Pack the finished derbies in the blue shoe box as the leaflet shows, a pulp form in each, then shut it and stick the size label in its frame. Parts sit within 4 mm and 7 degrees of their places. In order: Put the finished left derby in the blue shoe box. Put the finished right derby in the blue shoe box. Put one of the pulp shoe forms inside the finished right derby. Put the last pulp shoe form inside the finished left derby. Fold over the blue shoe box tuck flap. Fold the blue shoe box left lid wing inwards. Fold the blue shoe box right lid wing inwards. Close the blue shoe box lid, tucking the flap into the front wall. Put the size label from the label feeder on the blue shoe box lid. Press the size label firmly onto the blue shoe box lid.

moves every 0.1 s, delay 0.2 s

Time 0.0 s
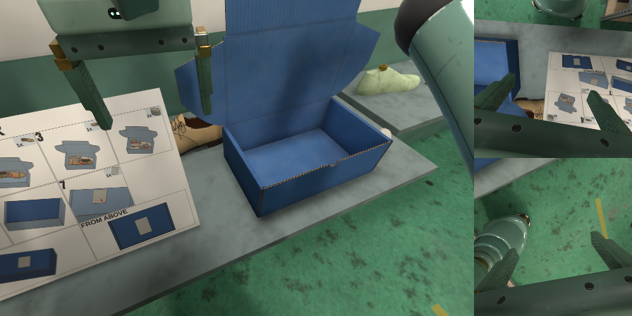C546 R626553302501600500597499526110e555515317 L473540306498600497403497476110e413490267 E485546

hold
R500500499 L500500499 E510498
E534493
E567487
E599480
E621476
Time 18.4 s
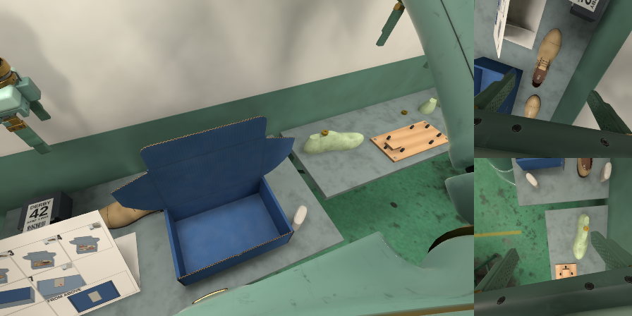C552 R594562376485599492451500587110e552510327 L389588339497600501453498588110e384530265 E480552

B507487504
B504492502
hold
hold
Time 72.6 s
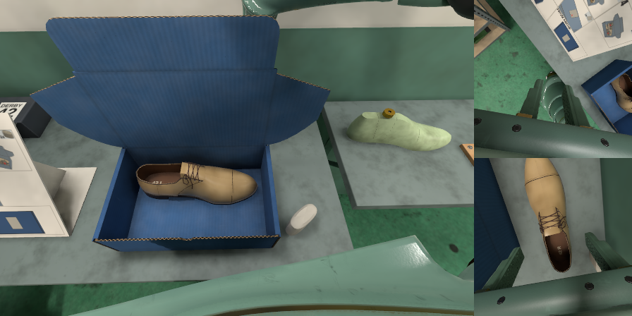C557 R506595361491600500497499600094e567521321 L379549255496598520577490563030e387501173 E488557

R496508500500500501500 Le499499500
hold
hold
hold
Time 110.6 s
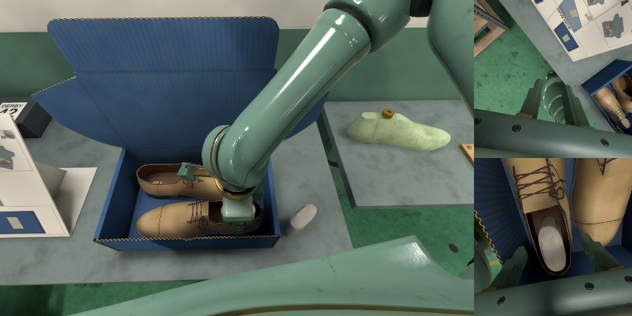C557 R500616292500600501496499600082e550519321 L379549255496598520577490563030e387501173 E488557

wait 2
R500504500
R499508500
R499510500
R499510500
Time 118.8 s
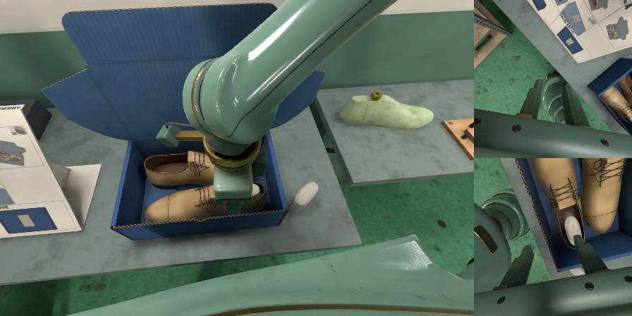C557 R498592292500600501497499600062e556502317 L379550256496598520577490563030e388502174 E488557

B482526477
B486521482
B490514487
B495507494
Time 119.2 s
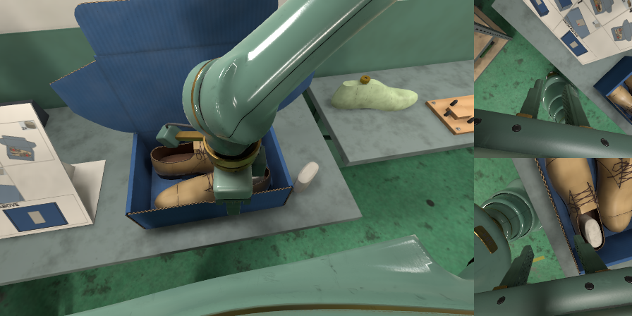C557 R498592292500600501497499600062e556502315 L379550256496598520577490563030e387502174 E488557

hold
hold
hold
hold
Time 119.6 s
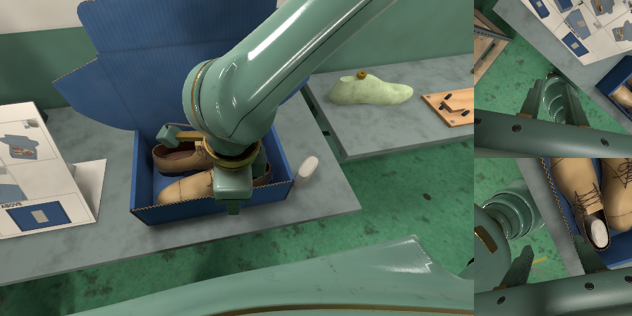C557 R498592292500600501497499600062e556502315 L379550256496598520577490563030e387502174 E488557

R507500504500496500500
R516502510500492500503
R525503516500489500500
R530503520500486500496
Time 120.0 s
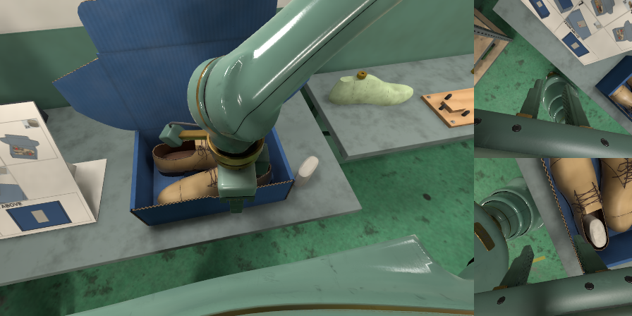C557 R499592293500600501495499600062e558502316 L379550256496598520577490563030e387502174 E488557

R532502521500484500500
R532502521501484499500
R532503520501484499500
R532503521500484499500
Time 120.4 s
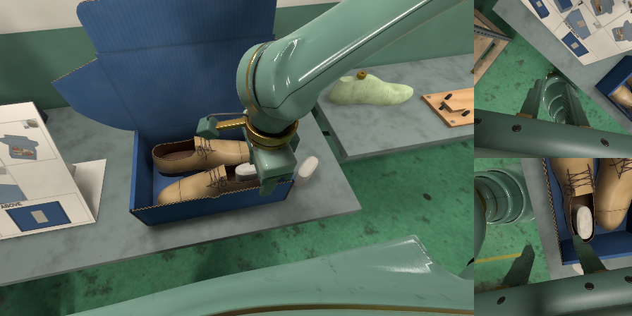C557 R512593302499600500472499596060e574507316 L379550256496598520577490563030e387502174 E488557

R532502521500484499500
R533502521501485500497
R533503521501485500507
R532504521500484499500
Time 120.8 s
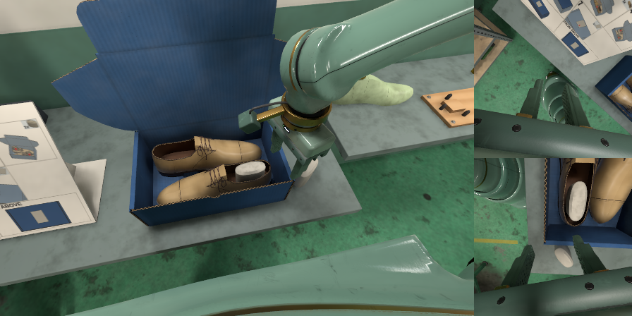C557 R525594311499600500451499587057e591513312 L379550256496598520577490563030e387502174 E488557

R530508519500485499500
R527514517501486499500
R523524513501488499500
R518531510501490500503
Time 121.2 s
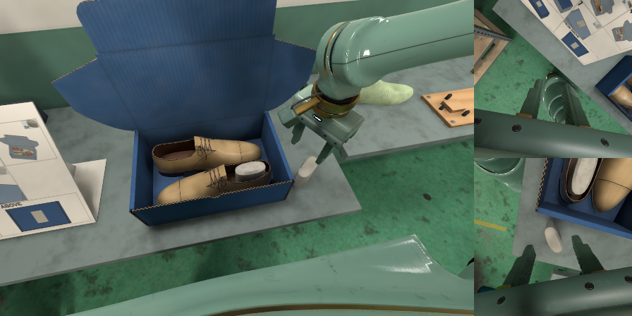C557 R538597319499600500433499574057e605519305 L379550256496598520577490563030e387502174 E488557

R512533506500494500500
R507530503500497500496
R503523501
R501516500501500500496
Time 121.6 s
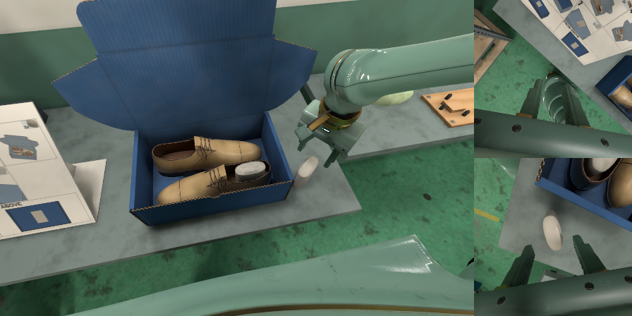C557 R544608323499600500424499565060e610528302 L379550256496598520577490563030e386502174 E488557

R500508500
hold
hold
hold
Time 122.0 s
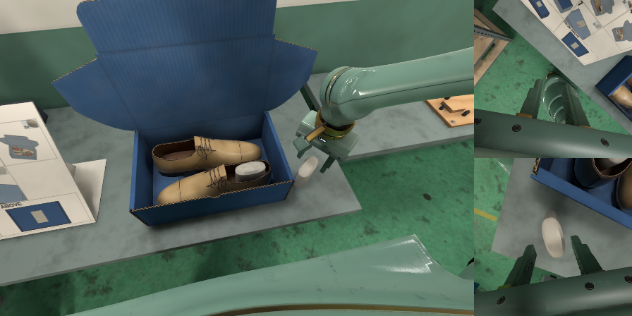C557 R545616323500600501424499565054e610532303 L379550256496598520577490563030e387502174 E488557

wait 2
R500505500500500500496
R500510500
R500512500
R500511500
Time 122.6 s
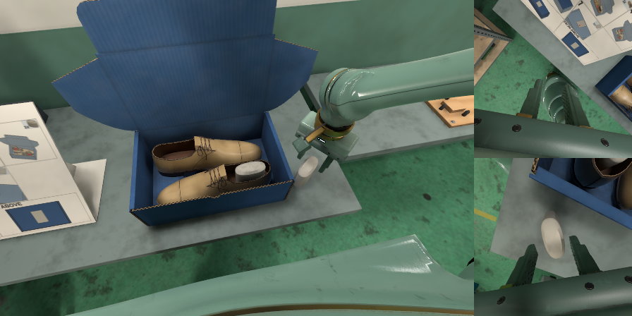C557 R545617323500600501424499565050e610533303 L379550256496598520577490563030e387502174 E488557

R500511500
R500511499
R500506500500500500503
R500502500
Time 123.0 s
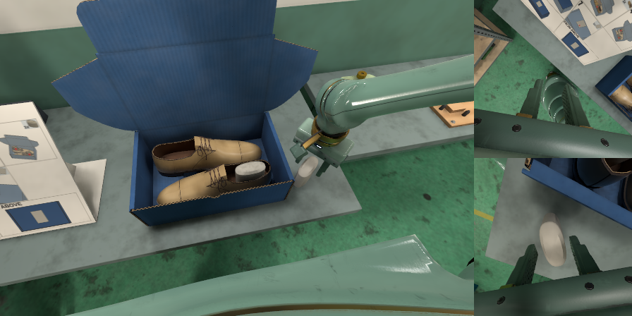C557 R545622323500600501424499565050e609535304 L379550256496598520577490563030e387502174 E488557

R500500500500500500495
hold
R500499500500500500496
hold
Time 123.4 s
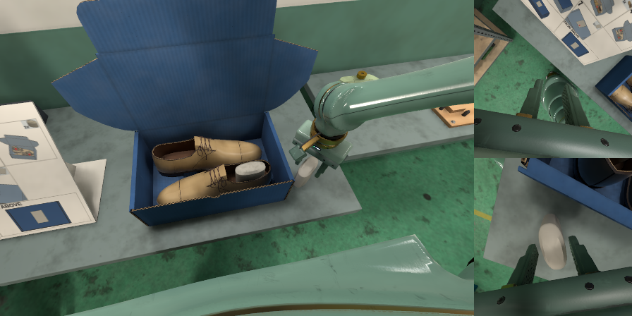C557 R545624323500600501424499565048e608536305 L379550256496598520577490563030e387502174 E488557

R500500500500500500496
R500500499
R500500499500500500496
hold
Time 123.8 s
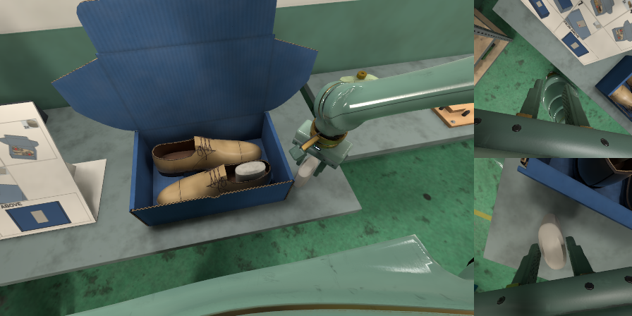C557 R545624323500600501424499565040e608536305 L379550256496598520577490563030e387502174 E488557

R500500500500500500496
hold
R500499500500500500496
hold
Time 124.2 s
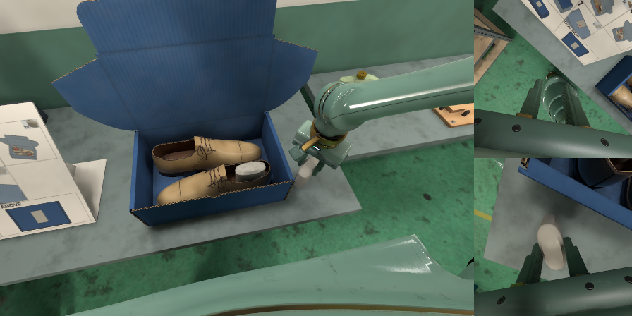C557 R545624323500600501424499565032e608536305 L379550256496598520577490563030e387502174 E488557

R500499500500500500496
hold
R500500500500500500496
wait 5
R500499499
hold
hold
hold
R500491499
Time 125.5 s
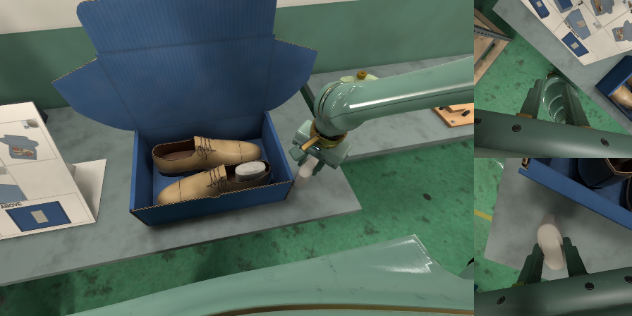C557 R545623323500600501424499565030e608536305 L379550256496598520577490563030e387502174 E488557

R500481499
R500471500e505482495
R500464500500500500500
R499461500
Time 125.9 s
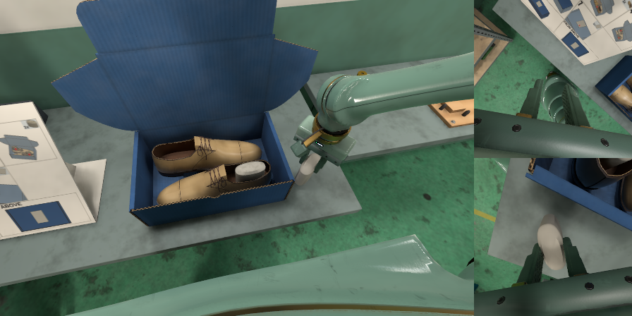C557 R545618323500600501424499565030e609534304 L379550256496598520577490563030e387502174 E488557

R498462499
R496462500500503500500
R492463500500505500500
R486468501500506500500
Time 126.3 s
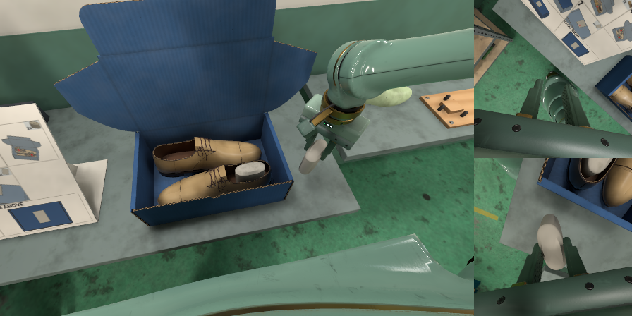C557 R544603323499600501424499565030e611527302 L379551256496598520577490563030e386502174 E488557

R480475502500506500500
R472486502500507500500e475482515
R466494502501508501500
R463498503501508501500
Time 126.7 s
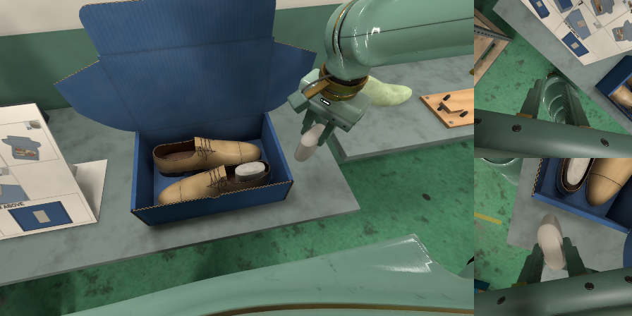C557 R538591324499600502430498571030e607520303 L379551256496598520577490563030e386502174 E488557

R461498504502508501500
R461500502502509501500
R461500502502508502500
R461500502501508502500
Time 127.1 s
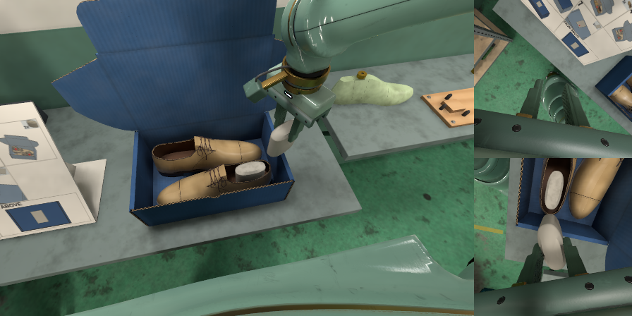C557 R522589325500600504439497579030e593513311 L379550256496598520577490563030e387502174 E488557

R462500503501508501500
R462500503502508501500
R461500503502509501500
R461500503502509502500
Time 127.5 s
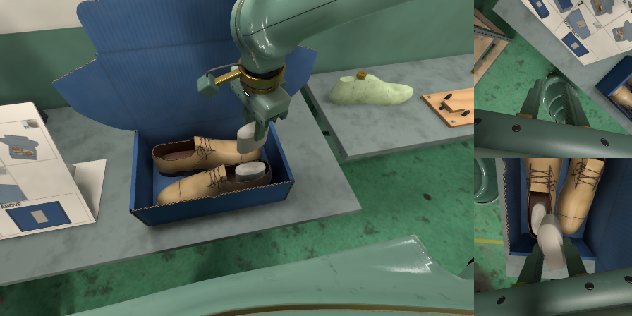C557 R508589326499600505448495585030e577511316 L379550256496598520577490563030e387502174 E488557

R462500503502508502500
R462500503502508501500
R462500503501508501500e461498498
R462501503501508501500
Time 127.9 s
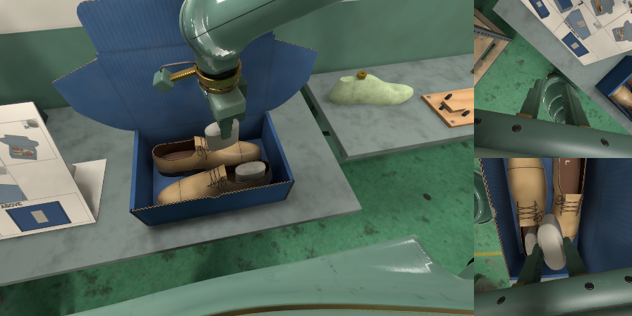C557 R492589327498600508460492591030e560510318 L379550256496598520577490563030e387502174 E488557

R462503503502507502500
R462505503502506502500
R462506504501506501500
R465509505501506501500
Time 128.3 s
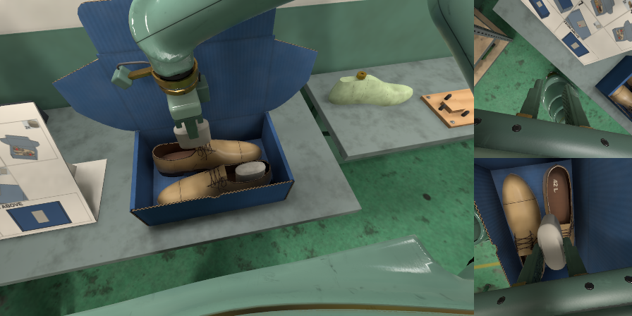C557 R474590328498599510472490595030e544510317 L379550256496598520577490563030e387502174 E488557

R470512505501505501500
R479518503501503501500
R488521503
R494519503
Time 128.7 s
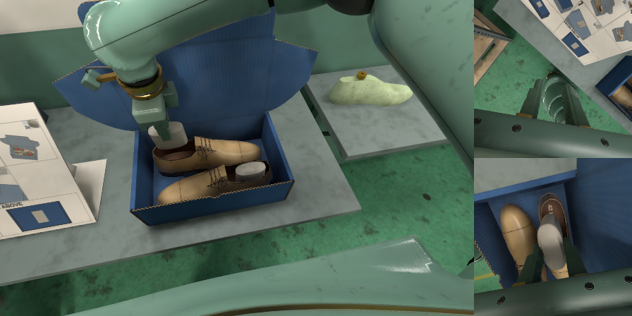C557 R460595330499599511479489597030e529516315 L379550256496598520577490563030e387502174 E488557

R498515502
R499508500
hold
hold
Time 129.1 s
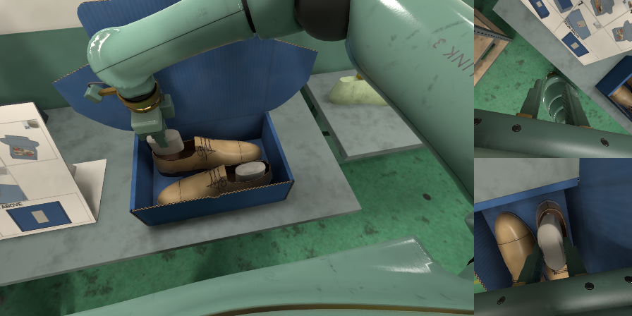C557 R457602331498599511480489597030e525522314 L379550256496598520577490563030e386502174 E488557

hold
R501503501
R500507501
R500512500
R500516500
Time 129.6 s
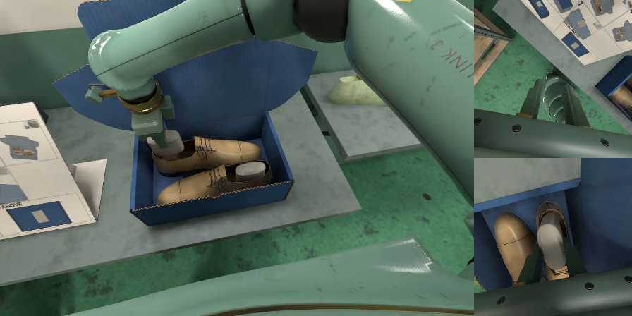C557 R457603331498599511480489597030e525523314 L379550256496598520577490563030e386502174 E488557

R500517500
R500517500e497508499
R500515500
R500513500
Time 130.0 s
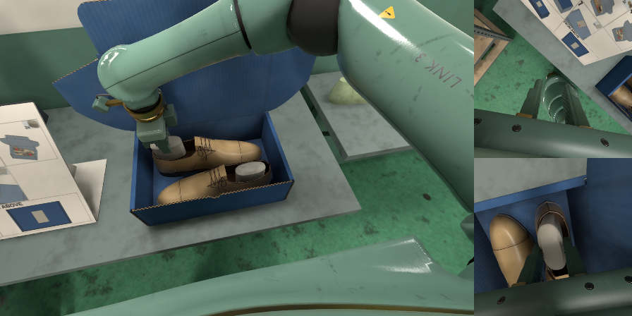C557 R457609331499599511480489597030e524527314 L379550256496598520577490563030e386502174 E488557

R500510499
R500507499
hold
hold
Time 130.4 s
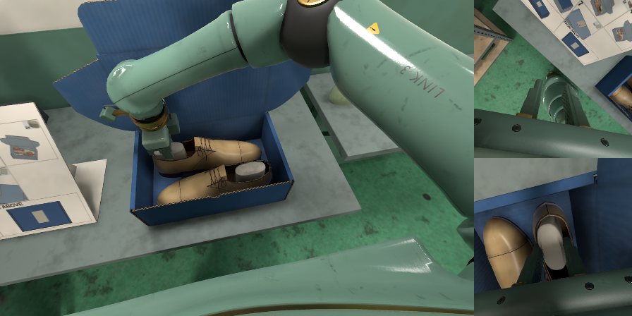C557 R457615331498599511480489597030e522531314 L379550256496598520577490563030e386502174 E488557

hold
R500500500
R499501499
hold
hold
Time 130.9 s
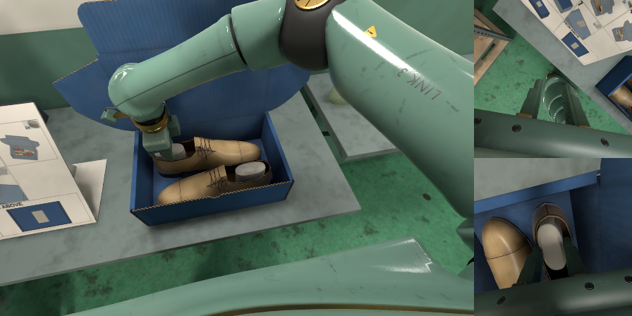C557 R457616331498599511480488597030e522531314 L379550256496598520577490563030e386502174 E488557

R500500500
hold
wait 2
R500500499500500500515
R500500499500500500506
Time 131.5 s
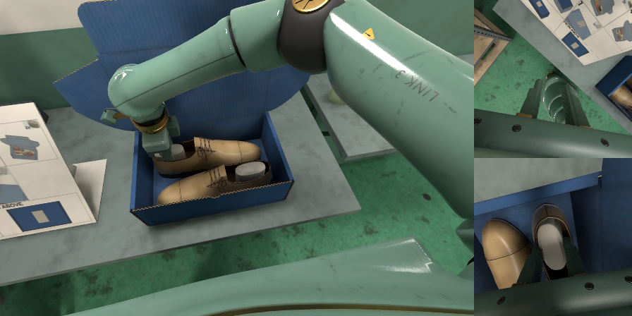C557 R456616331498599511480489597030e522532314 L379550256496598520577490563030e386502174 E488557

R500499500500500500496
hold
R501499500500500501496
hold
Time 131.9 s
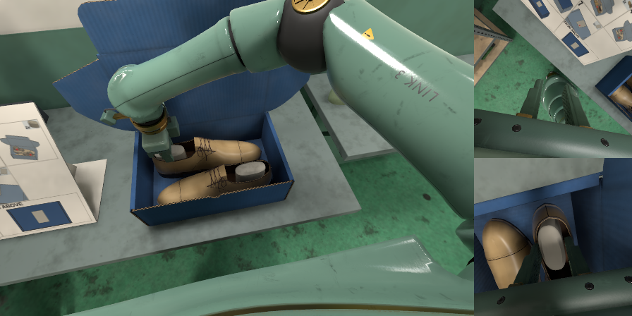C557 R456616331498599511480489597042e522532314 L379550256496598520577490563030e386502174 E488557

R500500500500500500496
R500500500
R500500499500500500513
hold
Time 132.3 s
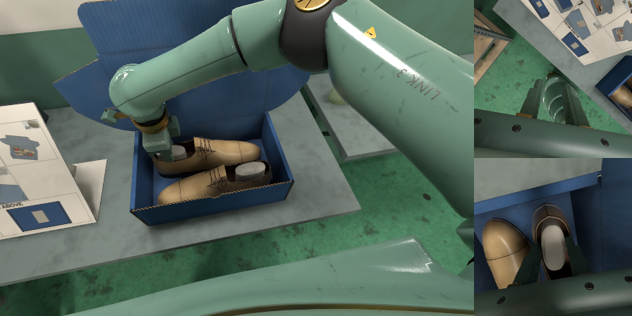C557 R456616331498599511480488597037e522532314 L379550256496598520577490563030e386502174 E488557

hold
hold
hold
hold
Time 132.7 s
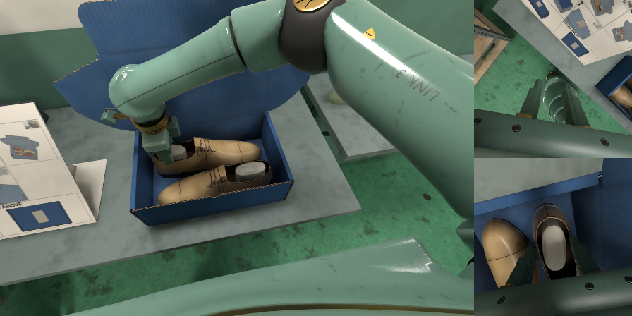C557 R456616331498599511480489597050e522532314 L379550256496598520577490563030e386502174 E488557

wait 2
R501500500499502500503
R502500500498505500497
R503499500498506499497
R502499500498506499500
R502499500497506500497
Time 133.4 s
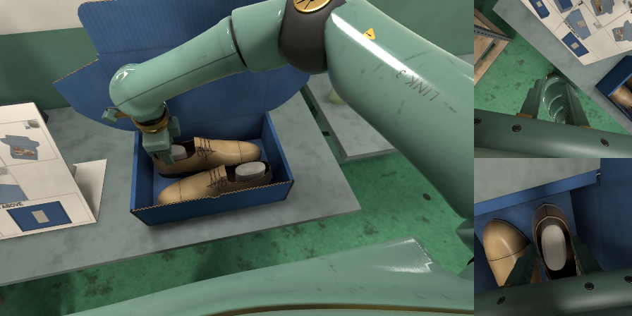C557 R457617331498599510483490598047e522532314 L379550256496598520577490563030e386502174 E488557

R502500500497505500500
R502500500499503500500
hold
R500499500
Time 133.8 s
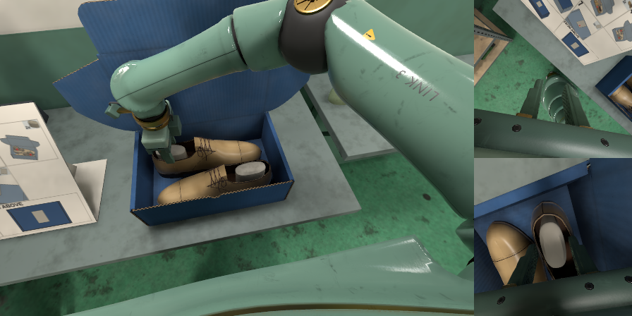C557 R458617331500600506491494599047e523533314 L379550256496598520577490563030e386502174 E488557

R500499500500500500497
hold
R501500500500500500497
hold
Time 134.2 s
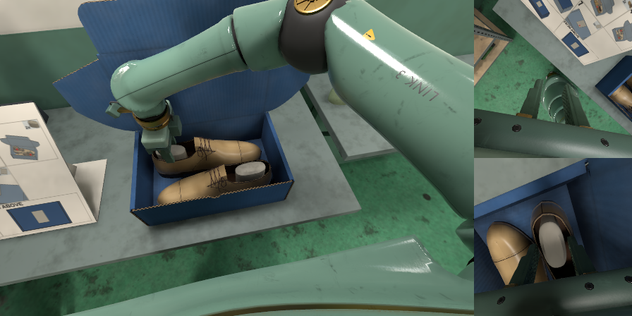C557 R458616331500600506492494599044e522532314 L379550256496598520577490563030e386502174 E488557

R500500500500500500497
hold
R500499499500500500497
hold
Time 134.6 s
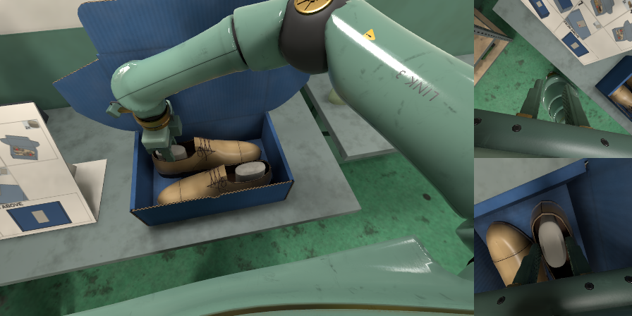C557 R458617331500600506492494600038e523533314 L379550256496598520577490563030e386502174 E488557

R500499500500500500497
hold
R500500500500500500497
hold
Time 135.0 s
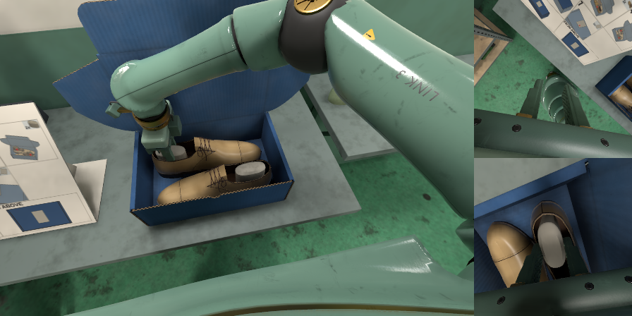C557 R458616331500600506492494600032e522532314 L379550256496598520577490563030e386502174 E488557

R501500500500500500497
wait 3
R500499500
hold
R499498500500497500500
R498499501500493500500
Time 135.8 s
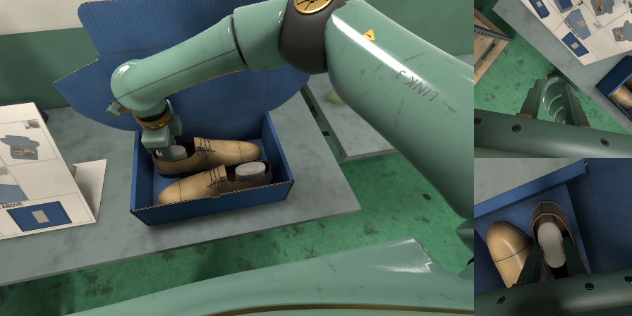C557 R458616331500600506492494600030e523533314 L379550256496598520577490563030e386502174 E488557

R498499502500492500500
R499500501500492500500
R500501500500495500500
R500501500
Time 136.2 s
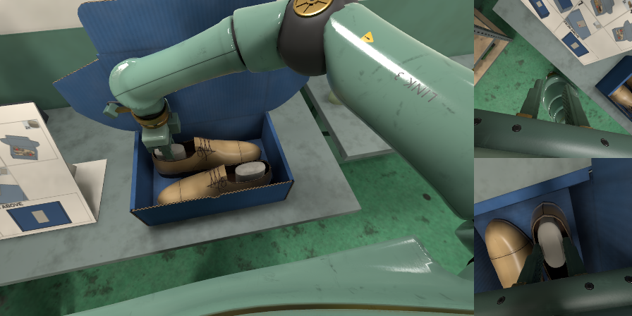C557 R457616332499600506483494598030e522533314 L379550256496598520577490563030e386502174 E488557

hold
R500500500
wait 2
R500500499500500500516
hold
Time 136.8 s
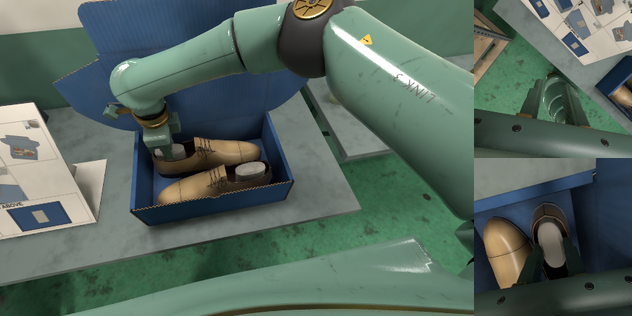C557 R457616332499600506480494598030e522534314 L379550256496598520577490563030e386502174 E488557

hold
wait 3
R501493500
R501485499
R503478497
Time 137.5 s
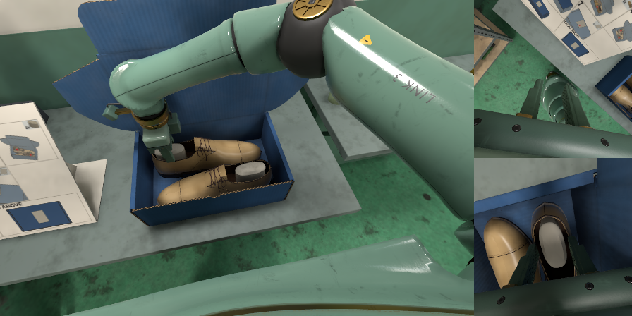C557 R457617332499600506480494598046e522534314 L379550256496598520577490563030e386502174 E488557

R506474494500500500497e508476502
R511473492
R514474490500499500500
R515474489500499500497
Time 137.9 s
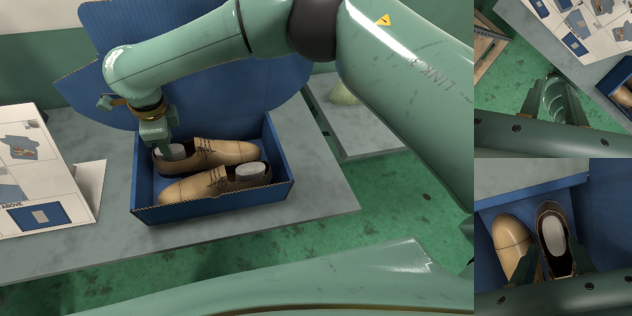C557 R458608331499600506480494598045e525527315 L379550256496598520577490563030e387502174 E488557

R516476487
R518479487498500499500
R520481487497500499497
R520483488497500499500
